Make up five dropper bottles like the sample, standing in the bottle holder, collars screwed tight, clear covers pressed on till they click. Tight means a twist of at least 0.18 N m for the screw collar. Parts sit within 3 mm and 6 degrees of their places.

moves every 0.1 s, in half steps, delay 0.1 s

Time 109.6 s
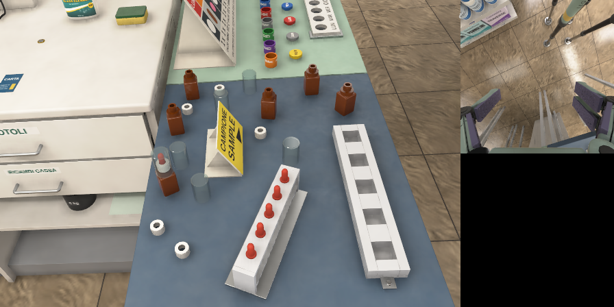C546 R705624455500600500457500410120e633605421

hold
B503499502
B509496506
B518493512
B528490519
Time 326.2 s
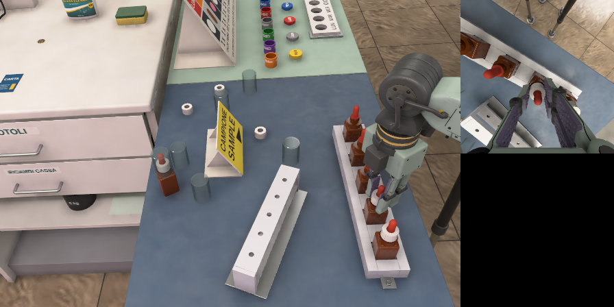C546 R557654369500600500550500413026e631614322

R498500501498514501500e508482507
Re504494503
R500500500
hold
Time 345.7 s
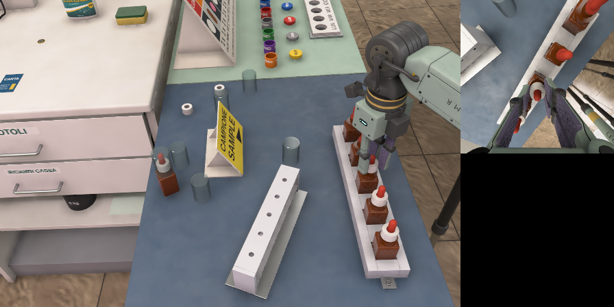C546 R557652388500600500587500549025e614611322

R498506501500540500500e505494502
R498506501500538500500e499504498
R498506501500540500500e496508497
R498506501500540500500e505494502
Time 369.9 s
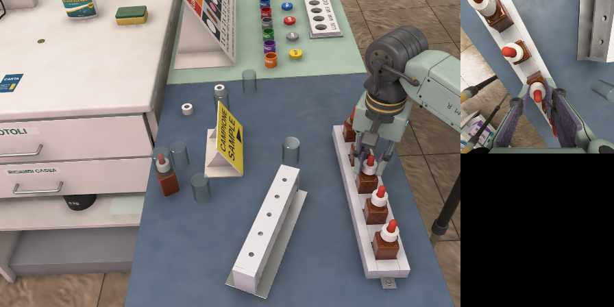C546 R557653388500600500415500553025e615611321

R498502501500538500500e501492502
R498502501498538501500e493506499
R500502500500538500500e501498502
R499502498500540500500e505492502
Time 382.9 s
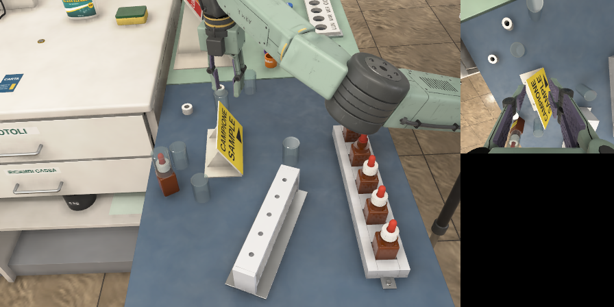C546 R487640443500600500596500470042e542599375

R452512539501462502500
R454516538500464500500
R454520538498462501500
R455522535499462503500
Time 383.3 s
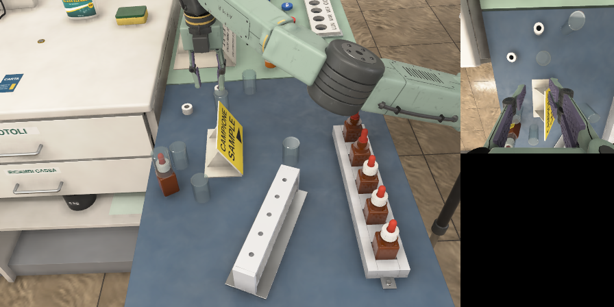C546 R476643452501600500600499499042e537601388

R457522535501462502500
R457524535501462502500
R457526535499464503500
R458528532499464503500
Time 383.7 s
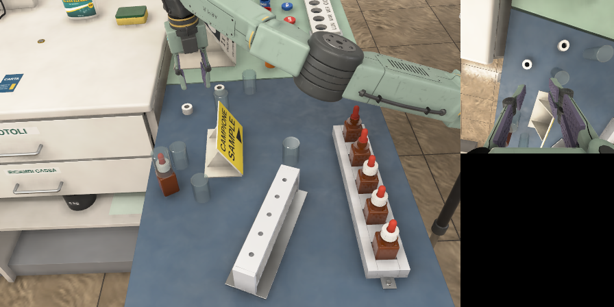C546 R467648459501600500596499528042e533605402

R463542525501466502500
R474552515501470502500
R486550507501478502500
R495540503501486502500
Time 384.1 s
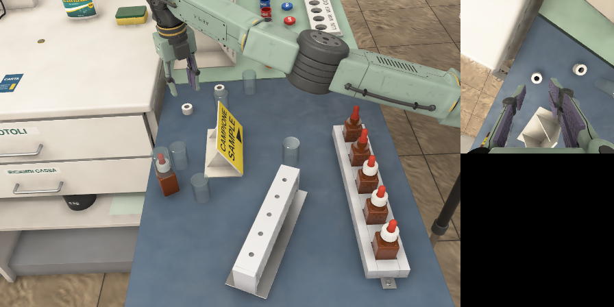C546 R459657465501600500586500551042e531611413

R499522498
hold
R500500500
R500500500
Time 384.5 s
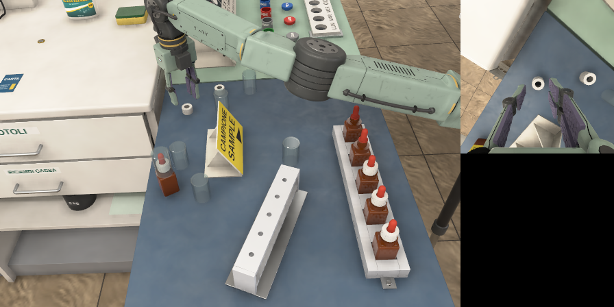C546 R458662465500600500582500557042e531613412

hold
R500504500
R503510501
R503520501
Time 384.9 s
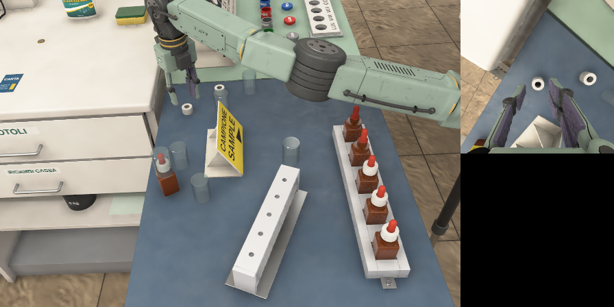C546 R459663465500600500583500556042e530613412

R503528501
R504530500
R504528500
R502522499
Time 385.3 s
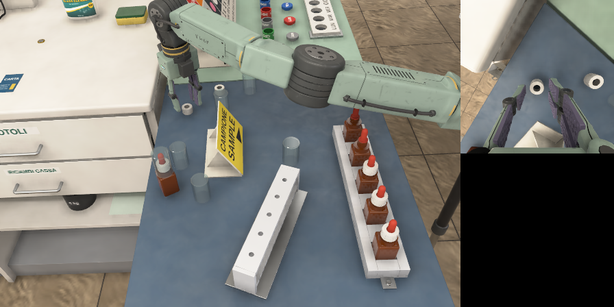C546 R459668465500600500583500557042e530615409

R500514500
R500506500
hold
hold
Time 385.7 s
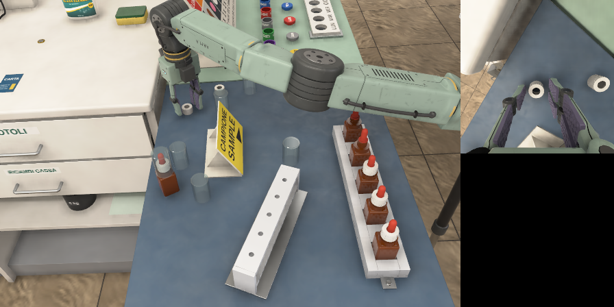C546 R459671465500600500583500556042e530617408

R500500500500500500481
hold
hold
hold
hold
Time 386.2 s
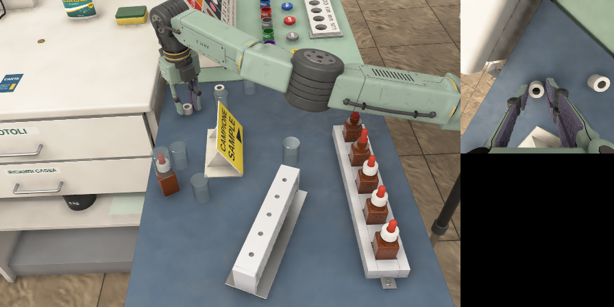C546 R459671465500600500583500556027e530617408

hold
hold
R500500500500500500497
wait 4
R498484501500498500500
R498466501500494500500
R500446500500492500500
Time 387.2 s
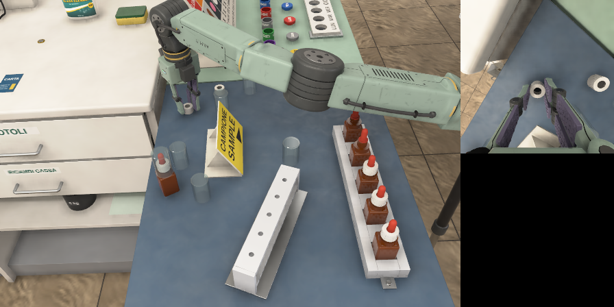C546 R459670465500600500582500557025e530616409

R499430498500488500500
R503420496500484500500
R509414496500480500500
R520428490498472501500
